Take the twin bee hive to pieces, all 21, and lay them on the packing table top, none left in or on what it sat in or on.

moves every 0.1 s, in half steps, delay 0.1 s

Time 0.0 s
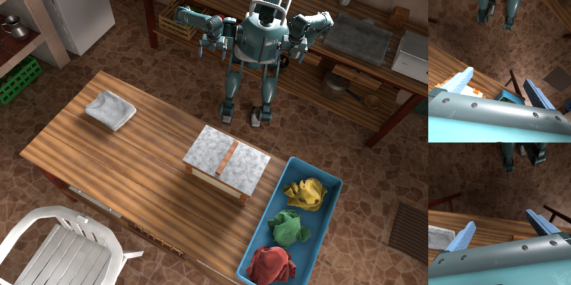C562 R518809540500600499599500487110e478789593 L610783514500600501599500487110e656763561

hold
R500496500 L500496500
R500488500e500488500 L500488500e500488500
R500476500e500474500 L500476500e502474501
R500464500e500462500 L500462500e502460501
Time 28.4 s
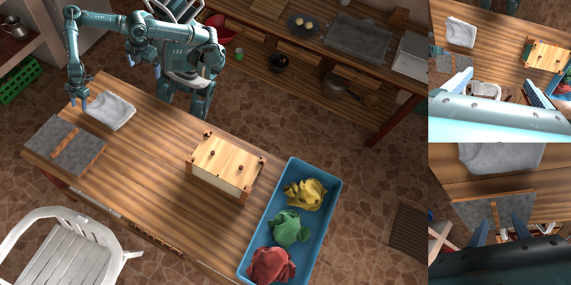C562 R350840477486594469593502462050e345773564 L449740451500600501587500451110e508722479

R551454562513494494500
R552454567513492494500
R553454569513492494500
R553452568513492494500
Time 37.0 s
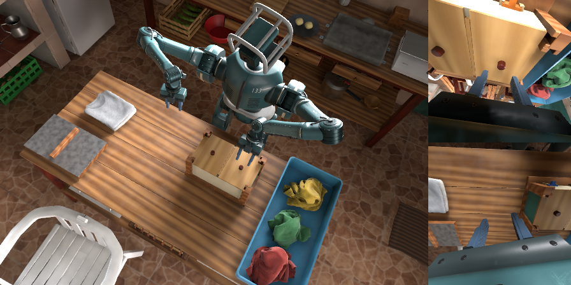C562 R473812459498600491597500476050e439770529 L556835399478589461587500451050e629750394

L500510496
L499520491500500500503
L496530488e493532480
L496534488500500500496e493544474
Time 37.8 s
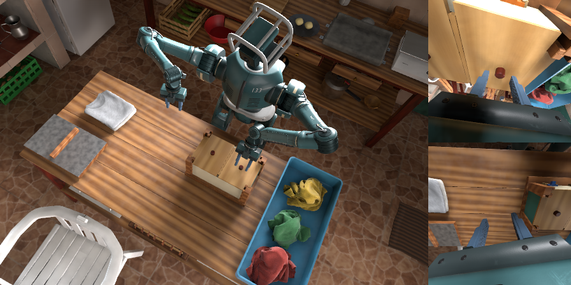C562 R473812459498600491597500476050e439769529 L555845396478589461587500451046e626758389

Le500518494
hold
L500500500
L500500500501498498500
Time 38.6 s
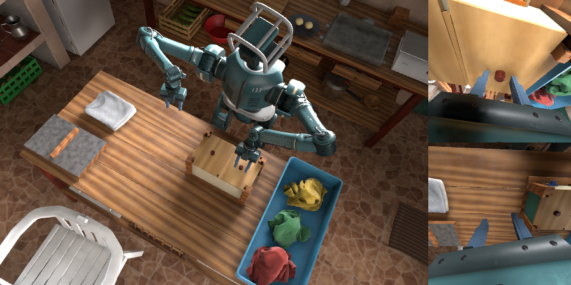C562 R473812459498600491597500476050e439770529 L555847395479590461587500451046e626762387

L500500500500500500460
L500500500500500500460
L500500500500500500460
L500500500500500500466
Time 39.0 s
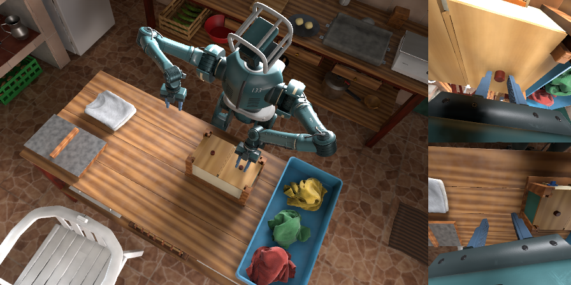C562 R473812459498600491597500476050e439770529 L555847395479590461587500451030e626762387

hold
hold
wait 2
L501492498
L501484498
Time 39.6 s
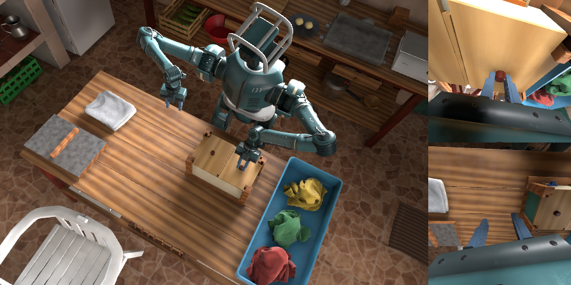C562 R473812459498600491597500476050e439770529 L555847395479590461587500451021e626762387

L499476497
L501472498
L500470500
L502470501
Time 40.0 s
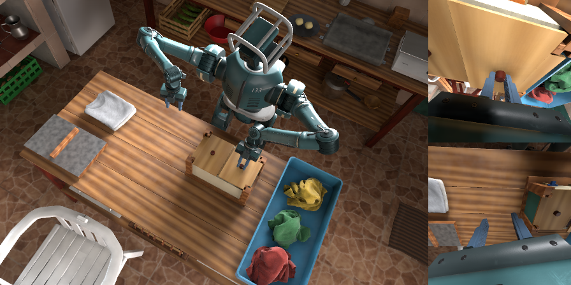C562 R473812459498600491597500476050e439770529 L555842395478590461587500451021e628760388

L501472498
L501478498
L500482500
L499486502
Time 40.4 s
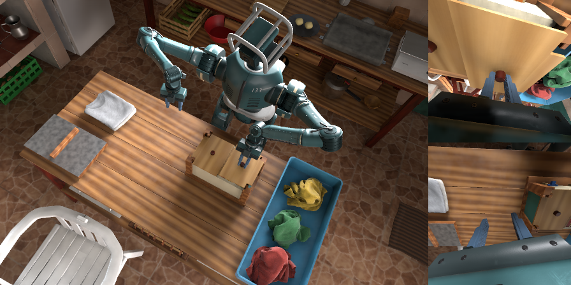C562 R473812459498600491597500476050e439770529 L555837395479590461587500451021e630757390

L499490502
hold
hold
hold
L495498485500492500500
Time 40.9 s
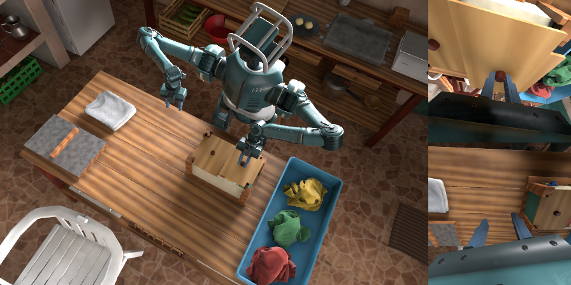C562 R473812459498600491597500476050e439770529 L555835395479590461587500451021e631756391

L492496469500482500500
L489492457500474500500e480492501
L489490451500468500500
L487488444500466500500
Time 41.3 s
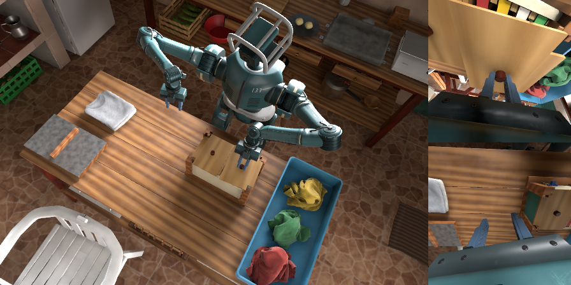C562 R473812459498600491597500476050e439770529 L554835390483590459592500461021e629756390

L486488441500466500500
L486490441499466502500
L489492444499466502500
L493496450498466499500
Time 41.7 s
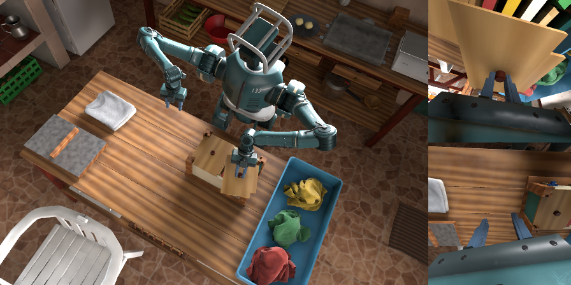C562 R473812459498600491597500476050e439770529 L551832378493590457599500485021e623755390

L496498455498466499500e467496498
L498500461500466500500
L498500461500466500500
L500502461500466500500
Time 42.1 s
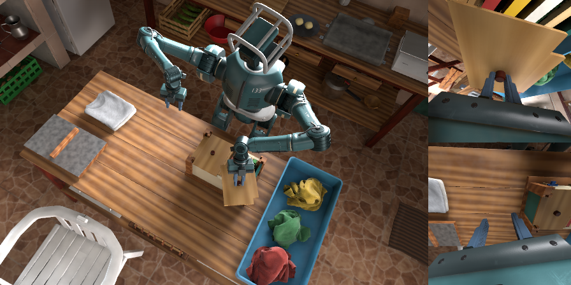C562 R473812459498600491597500476050e439770529 L550832368505590456600500510021e617755389

L497502463500466500500
L499502463500466500500
L497502463497466501500
L499502463497466501500
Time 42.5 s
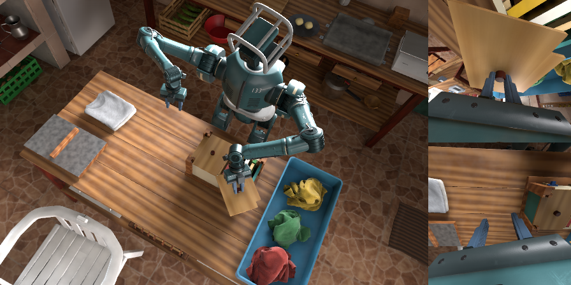C562 R473812459498600491597500476050e439770529 L549833360515590459594500534021e611757388

L496502464500466500500
L499502463500466500500
L497502463500466500500
L499502463500466500500
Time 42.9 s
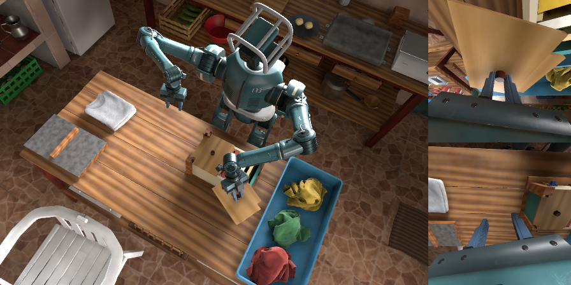C562 R473812459498600491597500476050e439770529 L549833352525590464582500557021e605760387

L498502465500466500500
L498502467498466499500
L498506467498466499500
L498514467498468499500
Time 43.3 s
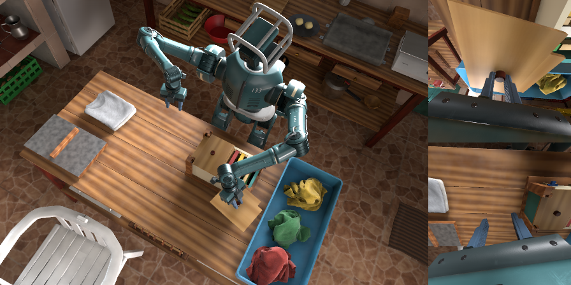C562 R473812459498600491597500476050e439770529 L549834345534590471566500575021e598764387

L498530471500472500500
L499556480500482500500
L501580492
L503584499
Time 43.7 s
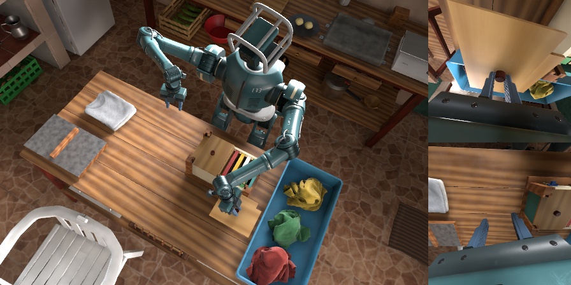C562 R473812459498600491597500476050e439770529 L548840339539590479549499587021e590772386

L503572499e499548491
L502556501499500502500
L502544501
L500524500
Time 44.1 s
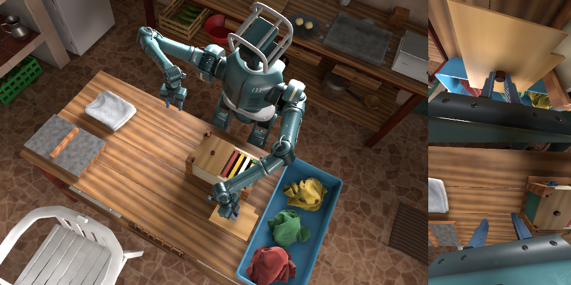C562 R473812459498600491597500476050e439769529 L549857339539590478549500587021e589782385

hold
hold
hold
L499516502
L501534503
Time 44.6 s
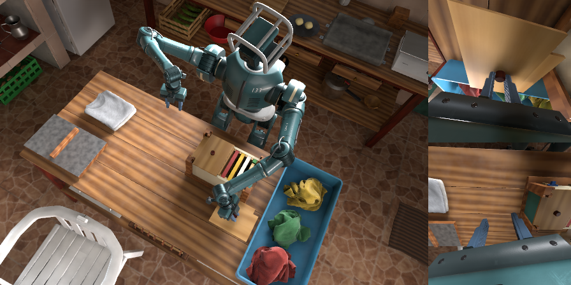C562 R473812459498600491597500476050e439770529 L549859339538590478549500587021e589783385

L500552504501500498500
L500558504
L502562505
L503560503
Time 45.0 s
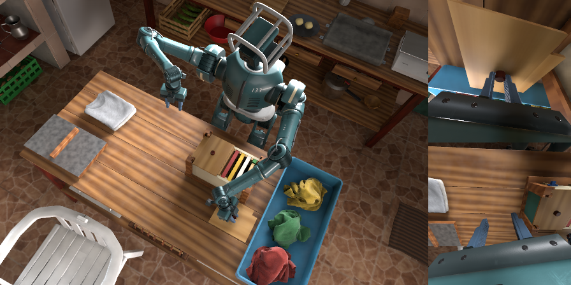C562 R473812459498600491597500476050e439770529 L549869340539590479549499587021e587789385

L501554503
L499548502
L499538502
L500530500e499530504
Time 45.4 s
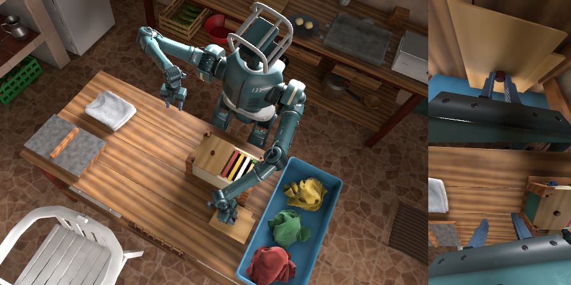C562 R473812459498600491597500476050e439770529 L550880340539590479549499587021e585797386

L502516501
L502506501
hold
hold
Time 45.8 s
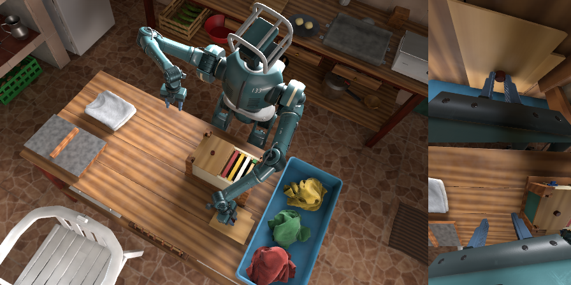C562 R473812459498600491597500476050e439770529 L550885340539590479549500587021e585800386

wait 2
L500500500
L501502498
L501506498
L501508498
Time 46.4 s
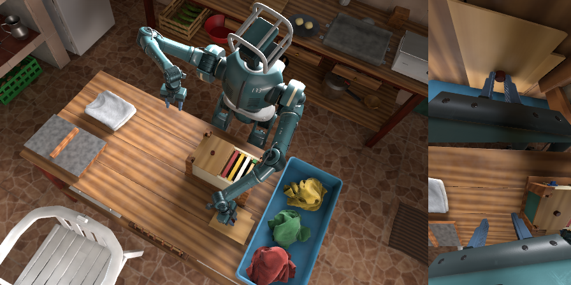C562 R473812459498600491597500476050e439770529 L550885340539590479549500587021e585801387

L503506499498500499500
L503506499
L502506501
L500508500
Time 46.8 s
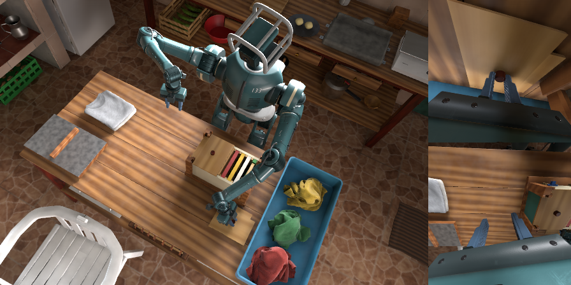C562 R473812459498600491597500476050e439770529 L550887340539589478549500587021e585802387

L500508500
L500500500
hold
hold
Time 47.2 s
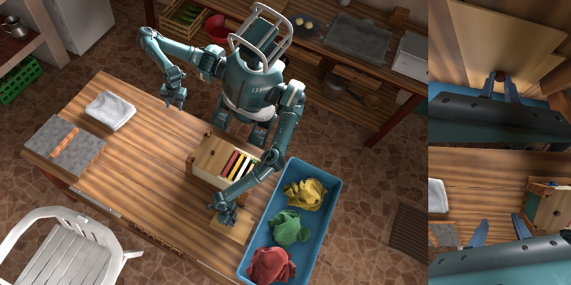C562 R473812459498600491597500476050e439770529 L550887340539589478549500587021e584802387

hold
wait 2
L499500502500500500524
hold
hold
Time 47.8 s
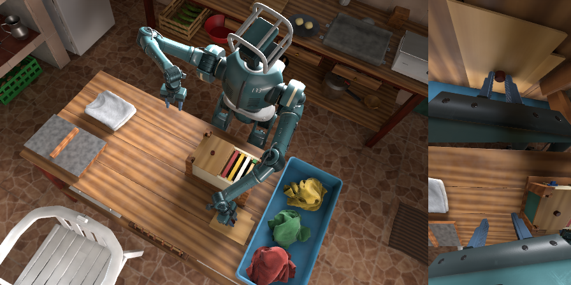C562 R473812459498600491597500476050e439770529 L550887340539589478549500587029e584802387

hold
hold
hold
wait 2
L499476502503500503500
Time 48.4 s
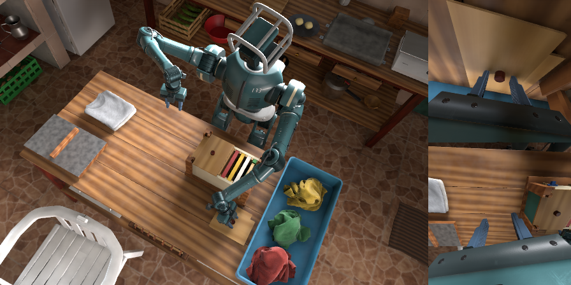C562 R473812459498600491597500476050e439770529 L550887340539589478549500587045e584802387

L497450503503500508500
L492426503505500510500
L492418505506500511500
L491408507508500514500
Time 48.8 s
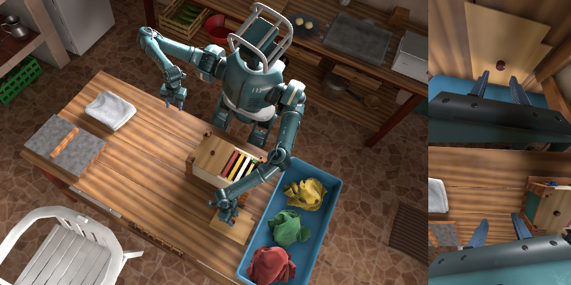C562 R473812459498600491597500476050e439770529 L549876341534592480549500587045e589795384

L493404508508500514500
L493404506508500512500
L492402503510500512500
L487404512510500514500
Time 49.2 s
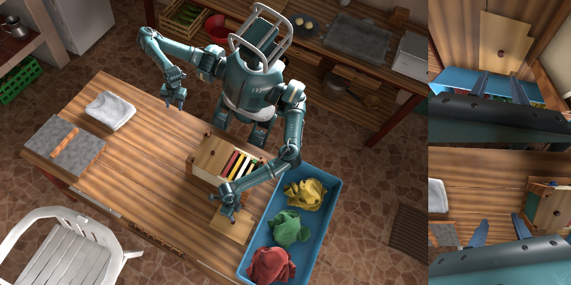C562 R473812459498600491597500476050e439770529 L547856342525596485549500587045e597784383

L484410526509498516500
L477428549510500519500
L470450568512500520500
L463470585512500520500e525478503
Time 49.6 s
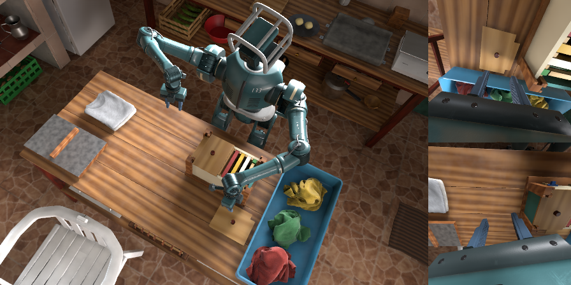C562 R473812459498600491597500476050e439770529 L542838352511599493549500587045e605774383

L459480596512500520500
L460486598512500520500
L462488595512500520500
L462488593512500520500
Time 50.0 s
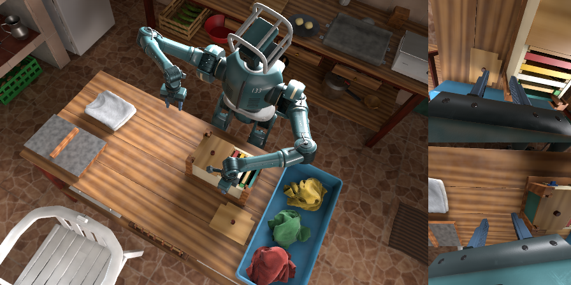C562 R473812459498600491597500476050e439770529 L535834369499600500549501587045e608772383

L462488593513500518500
L462486593513500518500
L462488595510500519500
L464492595510500519500
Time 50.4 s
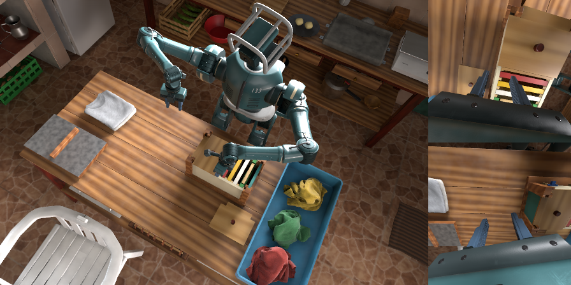C562 R473812459498600491597500476050e439770529 L526831391484598509549500587045e610771383

L469500593510500514500e487496501
L479512584507500509500
L490522571
L498526557501500503500
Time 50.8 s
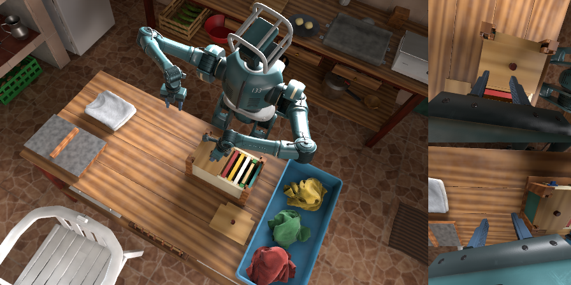C562 R473812459498600491597500476050e439770529 L522833407477596513549500587045e607771383

L500522545
L499512525
hold
L500500500
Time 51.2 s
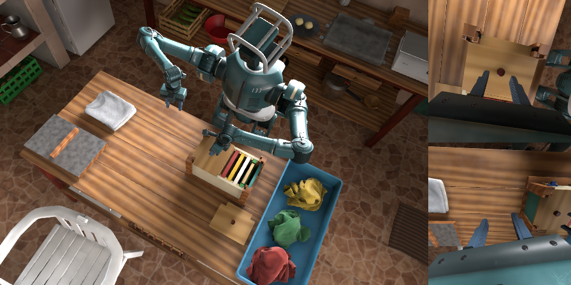C562 R473812459498600491597500476050e439770529 L522836415476596513549500587045e604772383

hold
L500502500
L499510502
L496520505500500500503
L495530507
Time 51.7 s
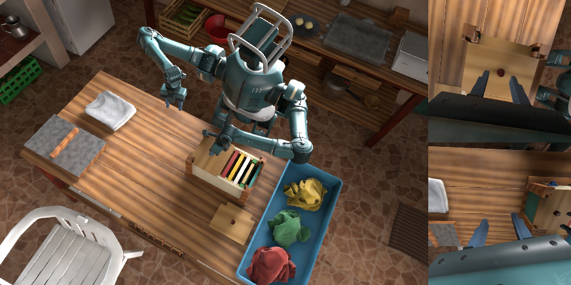C562 R473812459498600491597500476050e439770529 L522838415476596513549500587045e604772383

L495534507
L496534505501500498495
L496530505
L497524503500500500500
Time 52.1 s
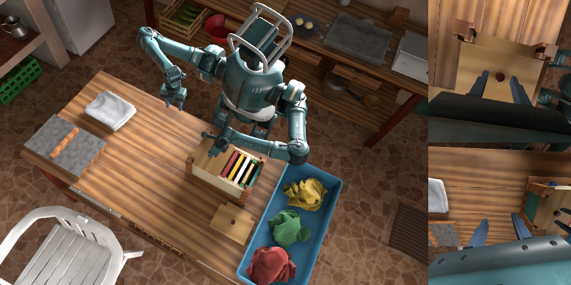C562 R473812459498600491597500476050e439770529 L521844417477596513549500587043e602775383

L499518504
L499510502
hold
hold
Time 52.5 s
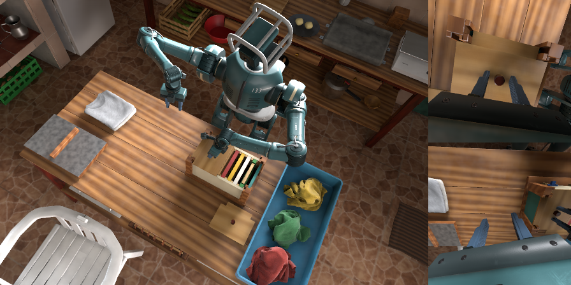C562 R473812459498600491597500476050e439770529 L520848417477596513549500587043e600777383

hold
L500500500500500500460
L500500500500500500460
L500500500500500500460
L500500500500500500467
hold
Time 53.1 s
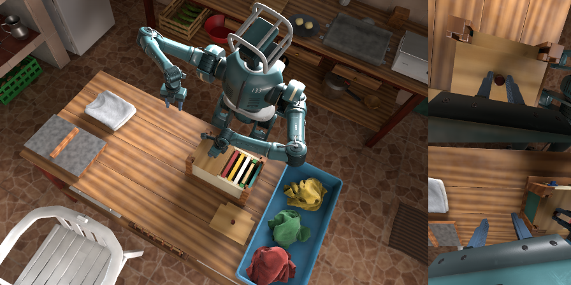C562 R473812459498600491597500476050e439770529 L520848417477596513549500587024e600777383

hold
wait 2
L500494500
L502486501
L502476501
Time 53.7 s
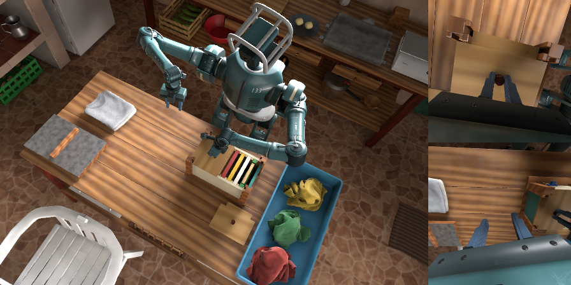C562 R473812459498600491597500476050e439770529 L520847417477596513549500587021e600777383

L499472502
L499470502e503478503
L502472501
L502474501
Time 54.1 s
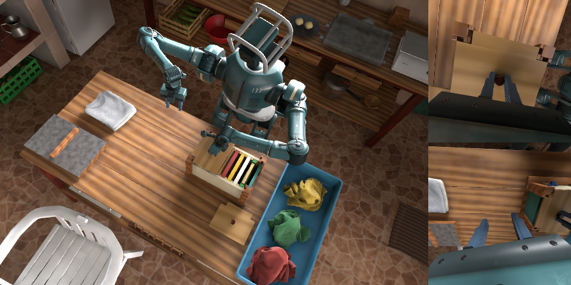C562 R473812459498600491597500476050e439770529 L520842417477596513549500587021e601774383

L500478500
L500482500
L501486498
hold
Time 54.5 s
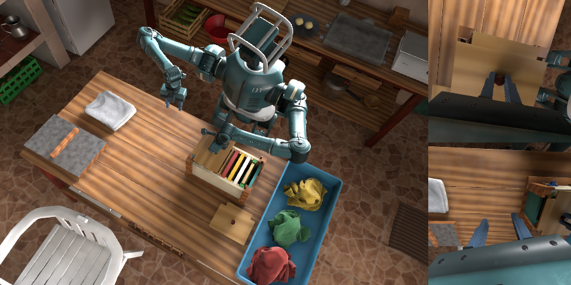C562 R473812459498600491597500476050e439770529 L521838417477596513549500587021e602772384

L500496500
hold
hold
L494498487500490500500
L488496474500482500500
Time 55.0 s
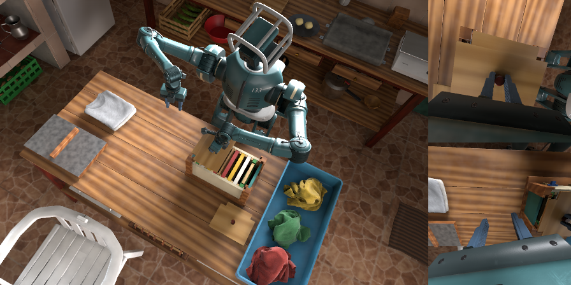C562 R473812459498600491597500476050e439770529 L521836417477596513549500587021e602771384

L486496465500474500500
L483494459500468500500
L481494454499466502500
L481492454499466502500
